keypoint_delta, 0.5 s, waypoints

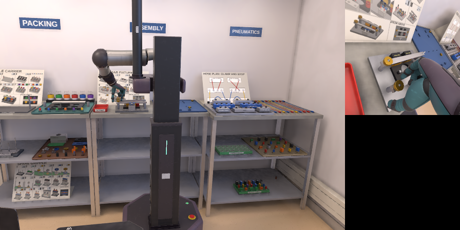R -385 385 1870, 0 100 1, 66 -1 75, 41, tips 20 3 125, 15 74 126, 6 44 74, -10 40 66, -21 39 60. Base. Camera 472, 1 25 97, 100 -3 0

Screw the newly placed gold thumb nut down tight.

R498500499512500510489500488t495516499i500499500m500500500r500500500l500500500 B500499499
